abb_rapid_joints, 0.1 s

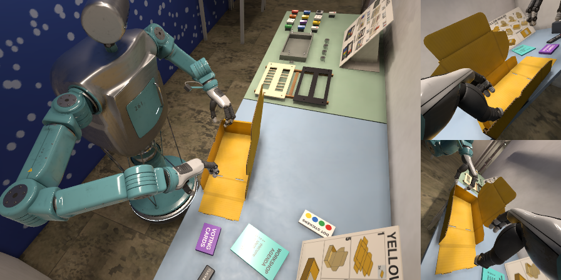R joints 87 72 -73 106 111 -49 -36, 525 -259 966, 17 17 -97, 47 85 23, 70, tips 15 4 125, 21 89 126, 4 89 126. L joints 41 23 -37 133 26 -94 50, 458 57 900, 4 -30 -95, -97 20 -10, 40, tips 15 -20 124, 22 -74 125, 4 -75 126. Torso joints 230. Base. Camera 763 -569 1590, -33 57 -75, 91 39 -11
T_ROB_R: MoveAbsJ [87.5,71.8,-72.6,106.4,110.8,-49.5,-36.2], vmax, fine, tool0;
T_ROB_R: g_MoveTo 69.9;
T_ROB_R: Set_thumb [15.3,4.4,124.7];
T_ROB_R: Set_index [20.8,89.0,125.7];
T_ROB_R: Set_middle [4.0,89.5,125.6];
T_ROB_L: MoveAbsJ [41.3,22.8,-37.5,133.4,25.7,-94.3,50.1], vmax, fine, tool0;
T_ROB_L: g_MoveTo 40.0;
T_ROB_L: Set_thumb [15.1,-19.5,124.3];
T_ROB_L: Set_index [21.6,-74.5,125.1];
T_ROB_L: Set_middle [3.9,-74.5,125.5];
Set_torso [230.1];
Set_base [0.0,0.0,0.0];

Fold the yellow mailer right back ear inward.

T_ROB_R: MoveAbsJ [82.5,71.4,-72.1,99.6,117.3,-51.2,-52.9], vmax, fine, tool0;
T_ROB_R: g_MoveTo 70.3;
T_ROB_R: Set_thumb [15.4,4.5,124.7];
T_ROB_R: Set_index [20.8,88.8,125.7];
T_ROB_R: Set_middle [4.3,89.8,125.5];
T_ROB_L: MoveAbsJ [40.1,18.7,-40.4,133.6,17.4,-98.9,57.3], vmax, fine, tool0;
T_ROB_L: g_MoveTo 39.8;
T_ROB_L: Set_thumb [15.2,-19.6,124.3];
T_ROB_L: Set_index [21.7,-74.6,125.1];
T_ROB_L: Set_middle [4.6,-74.5,126.1];
Set_torso [232.2];
Set_base [0.1,0.0,0.0];
